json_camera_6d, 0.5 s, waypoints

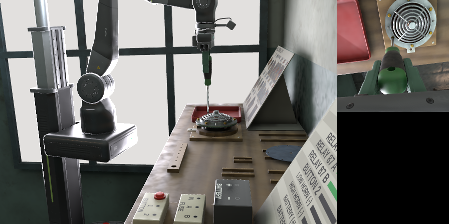R 131 -150 1297, 4 97 23, -21 23 -95, 31. Base. Camera 378, -4 -97 -23
{"arm": {"position": [0.131, -0.150, 1.297], "rotation": [0.977, 0.009, -0.213, -0.210, 0.233, -0.950], "gripper": 0.031}, "base": [0.000, 0.000, 0.000]}

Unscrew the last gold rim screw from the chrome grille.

{"arm": {"position": [0.134, -0.147, 1.298], "rotation": [0.998, -0.020, -0.062, -0.055, 0.232, -0.971], "gripper": 0.021}, "base": [0.000, 0.000, 0.000]}
